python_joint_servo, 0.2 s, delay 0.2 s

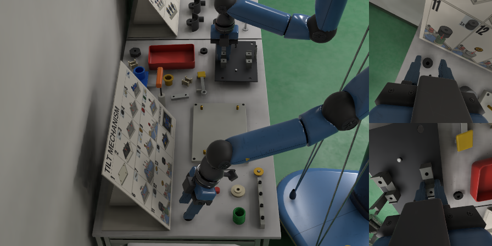R joints 42 -1 103 0 -102 -106, 342 -452 43, 1 -1 -100, 90 -44 1, 20. L joints -11 36 45 -1 -57 2, 716 89 43, 42 -7 -91, -17 -98 0, 43. Torso joints 785. Base. Camera 999 860 1286, -24 -63 -74, -92 39 -4
right.servo_j([0.731, -0.018, 1.806, -0.002, -1.774, -1.842])
right.gripper.move(0.020)
left.servo_j([-0.200, 0.634, 0.792, -0.016, -0.988, 0.031])
left.gripper.move(0.043)
torso.move(0.785)
base.move(0.000, 0.000, 0.000)

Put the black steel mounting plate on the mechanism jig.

right.servo_j([0.533, 0.001, 1.878, -0.003, -1.878, -1.648])
right.gripper.move(0.010)
left.servo_j([-0.199, 0.632, 0.794, -0.015, -0.987, 0.030])
